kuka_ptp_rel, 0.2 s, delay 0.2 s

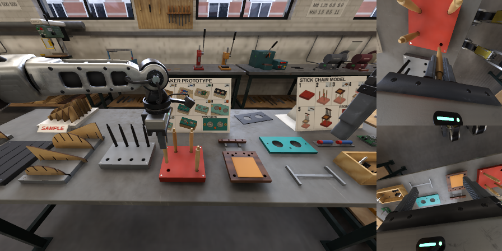R joints 5 123 24 117 133 -98 36, 291 -313 1160, 0 0 -100, 0 100 0, 110. L joints 108 28 -99 99 -75 86 -20, 429 79 1007, 1 0 -100, -100 0 -1, 15. Torso joints 395. Base. Head 0 35. Camera 128 0 1285, 82 0 -57, 0 -100 0

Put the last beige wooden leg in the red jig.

L: PTP_REL {A1 -0.82, A2 0.01, A3 -0.53, A4 0.54, A5 -0.94, A6 -0.88, A7 0.49}
L: GRIP(0.1)
